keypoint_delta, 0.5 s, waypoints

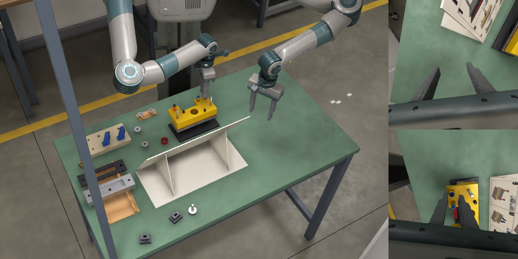R 69 1370 1353, 0 100 0, 24 0 -97, 26. L 289 1319 1195, 0 100 0, -85 0 53, 68. Base. Camera 1506, 1 77 64, 100 -2 0

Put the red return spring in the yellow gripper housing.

R388443387493500526505501479 L499500500500500499500500499 B500500500
